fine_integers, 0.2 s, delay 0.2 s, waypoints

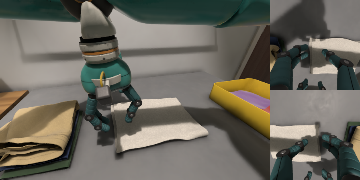R 397 -28 864, 0 -9 -100, 1 100 -9, 37, tips 0 -27 146, 12 27 147, -12 26 147. L 539 -30 864, 0 -9 -100, -1 -100 9, 36, tips 0 27 146, 12 -26 147, -12 -26 146. Base. Head -14 30. Camera 196 -22 1060, 84 -21 -50, -24 -97 0
39723,-2762,86405,217,31358,-1346,3681,0,-2747,14567,1152,2653,14699,-1152,2634,14700,53873,-2986,86443,30542,-154,41,3613,0,2706,14583,1151,-2626,14684,-1152,-2609,14646,0,0,0,-2433,5253

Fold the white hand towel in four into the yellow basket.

39588,-3004,84316,219,31358,-1346,3754,0,-2793,14515,1152,2641,14705,-1151,2734,14700,53815,-3165,84446,30544,-154,42,3762,0,2805,14583,1151,-2669,14753,-1152,-2616,14640,7,26,0,-2431,5251
